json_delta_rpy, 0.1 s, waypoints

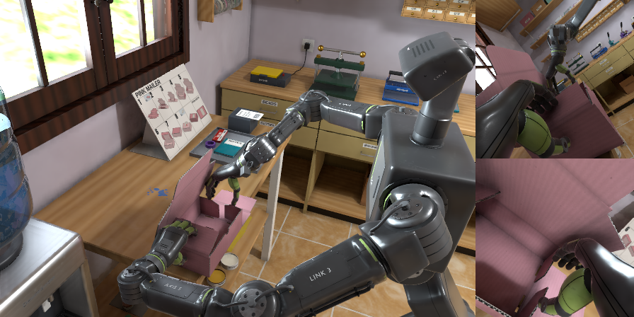R 512 -110 904, 3 6 -100, 100 -4 3, 63, tips 15 9 124, 21 88 125, 4 85 125, -12 88 121, -27 89 109. L 532 119 903, -6 -70 -71, 7 70 -71, 55, tips 15 -12 124, 21 -82 125, 3 -82 125, -13 -82 122, -27 -84 110. Base. Camera 219 821 1644, 22 -83 -52, -96 -29 5

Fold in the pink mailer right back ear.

{"right": {"position": {"x": -4.2, "y": -1.7, "z": -8.0}, "rotation": {"roll": -0.6, "pitch": 1.0, "yaw": -0.1}, "grip": 0.65, "thumb": {"thumb_x": -0.1, "thumb_y": -0.7, "thumb_z": 0.4}, "index": {"index_x": 0.0, "index_y": -2.8, "index_z": 0.5}, "middle": {"middle_x": 0.0, "middle_y": 0.1, "middle_z": -0.1}, "ring": {"ring_x": 0.0, "ring_y": -0.2, "ring_z": 0.0}, "little": {"little_x": -0.1, "little_y": -0.6, "little_z": -0.4}}, "left": {"position": {"x": 0.8, "y": -0.3, "z": -0.7}, "rotation": {"roll": 0.5, "pitch": 0.0, "yaw": 0.1}, "grip": 0.57, "thumb": {"thumb_x": 0.2, "thumb_y": -0.7, "thumb_z": 0.2}, "index": {"index_x": 0.0, "index_y": 1.0, "index_z": 0.2}, "middle": {"middle_x": 0.9, "middle_y": 0.3, "middle_z": -0.2}, "ring": {"ring_x": 0.0, "ring_y": 0.3, "ring_z": 0.0}, "little": {"little_x": 0.1, "little_y": 0.0, "little_z": 0.0}}, "base": {"forward": 0.2, "left": 0.2, "turn_left": 0.0}}
